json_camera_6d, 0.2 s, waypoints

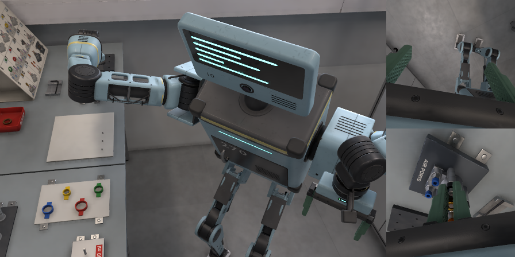R -420 -202 1513, -16 62 77, -65 52 -55, 9. L 318 215 838, -3 75 66, -85 -37 38, 110. Base. Camera 951, 3 -75 -66
{"right": {"position": [-0.420, -0.202, 1.513], "rotation": [0.744, 0.586, -0.321, -0.650, 0.523, -0.552], "gripper": 0.009}, "left": {"position": [0.318, 0.215, 0.838], "rotation": [-0.529, 0.551, -0.646, -0.848, -0.370, 0.379], "gripper": 0.110}, "base": [0.000, 0.000, 0.000]}

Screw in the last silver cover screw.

{"right": {"position": [-0.422, -0.201, 1.512], "rotation": [0.350, 0.766, -0.539, -0.924, 0.189, -0.332], "gripper": 0.000}, "left": {"position": [0.318, 0.215, 0.838], "rotation": [-0.529, 0.551, -0.646, -0.848, -0.371, 0.379], "gripper": 0.110}, "base": [0.000, 0.000, 0.000]}
